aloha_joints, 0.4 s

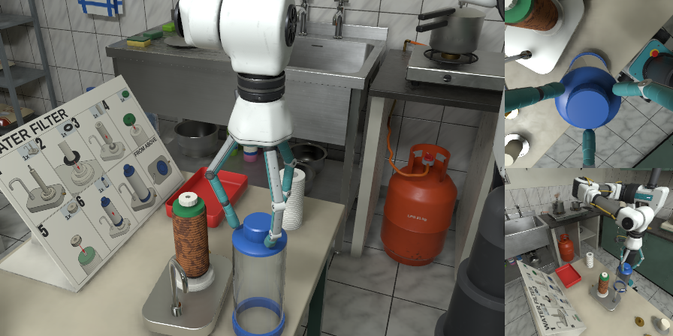R joints 99 4 -102 95 -82 78 83, 378 149 207, 0 0 -100, -100 -10 0, 62, tips 0 -37 199, 32 19 199, -32 19 199. Torso joints 484. Camera 229 685 618, 25 -83 -49, -96 -29 0
[1.731, 0.072, -1.783, 1.656, -1.427, 1.365, 1.457, 0.35, 0.000, -0.037, 0.199, 0.032, 0.019, 0.199, -0.032, 0.019, 0.199, 0.484]

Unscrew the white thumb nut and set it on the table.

[1.756, 0.079, -1.759, 1.660, -1.401, 1.389, 1.453, 0.35, 0.000, -0.037, 0.200, 0.032, 0.018, 0.199, -0.032, 0.019, 0.199, 0.484]
